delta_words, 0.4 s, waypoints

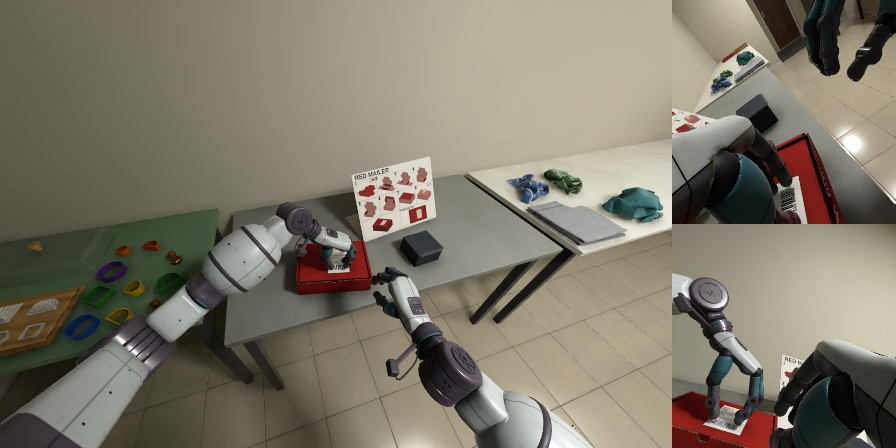R 121 560 348, -34 70 63, 5 -66 75, 16, tips 21 40 153, 30 75 155, 6 76 155. L 8 627 486, 4 100 0, -97 4 -24, 30, tips 21 -33 154, 30 -84 155, 6 -83 154. Base. Head 0 42. Camera 1519, 0 67 74, 100 0 0

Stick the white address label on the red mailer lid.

R down 1 open 1t500500500i500499500m500500500 L down 5 near 1 tipaway 0 open 1t500500500i500500500m500500500 B500500500
